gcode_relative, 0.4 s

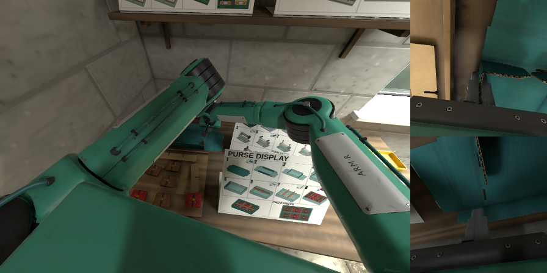R 688 168 934, 34 10 -94, -14 99 6, 0. L 552 388 880, 7 1 -100, 99 14 7, 2. Base. Head 17 49. Camera 132 24 1528, 63 19 -75, 29 -96 0

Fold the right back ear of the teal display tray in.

T1 G91 G1 X59.0 Y-16.1 Z-5.5 A-2.1 B-5.5 C-0.2 S0.0
T2 G91 G1 X-0.1 Y-0.4 Z0.2 A0.0 B0.0 C0.0 S0.0
